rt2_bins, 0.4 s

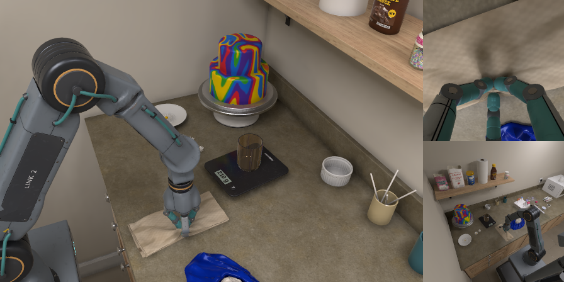R 461 43 17, 0 0 -100, 74 -67 0, 9, tips 0 -9 146, 8 5 147, -17 10 148. Camera 253 -604 844, 32 71 -62, 92 -40 1

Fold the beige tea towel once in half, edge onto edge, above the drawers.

0 128 128 128 128 128 128 255 128 128 128 128 128 128 136 123 126
